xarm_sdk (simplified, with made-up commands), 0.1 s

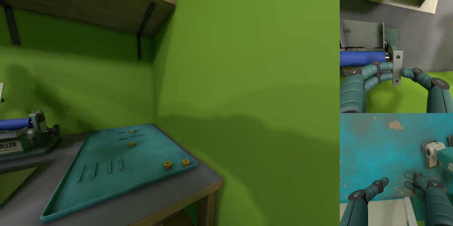R -83 -337 347, 0 0 -100, 34 94 0, 33, tips 0 -26 146, 12 24 147, -12 24 147. L -58 843 979, -19 4 -98, -94 27 20, 13, tips 0 16 129, 12 -14 130, -12 -13 131. Base. Head 46 11. Camera 170 67 1046, 68 70 -19, 72 -70 0
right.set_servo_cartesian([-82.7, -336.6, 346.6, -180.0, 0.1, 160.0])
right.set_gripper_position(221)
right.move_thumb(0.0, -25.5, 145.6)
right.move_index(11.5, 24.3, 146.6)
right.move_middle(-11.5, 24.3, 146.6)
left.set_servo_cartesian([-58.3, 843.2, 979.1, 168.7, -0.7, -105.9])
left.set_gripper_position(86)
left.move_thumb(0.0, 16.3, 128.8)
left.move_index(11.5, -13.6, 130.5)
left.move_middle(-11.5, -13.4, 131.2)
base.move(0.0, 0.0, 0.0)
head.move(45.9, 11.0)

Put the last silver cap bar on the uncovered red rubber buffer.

right.set_servo_cartesian([-82.9, -336.4, 346.7, -180.0, 0.1, 160.0])
right.set_gripper_position(224)
right.move_thumb(0.0, -25.8, 145.7)
right.move_index(11.5, 24.5, 147.1)
right.move_middle(-11.5, 24.5, 147.1)
left.set_servo_cartesian([-56.8, 842.8, 977.5, 168.6, -0.9, -105.9])
left.set_gripper_position(0)
left.move_thumb(0.0, 11.4, 125.8)
left.move_index(11.5, -11.6, 129.5)
left.move_middle(-11.5, -9.4, 129.2)
base.move(-0.1, 0.0, 0.0)
head.move(45.9, 10.9)
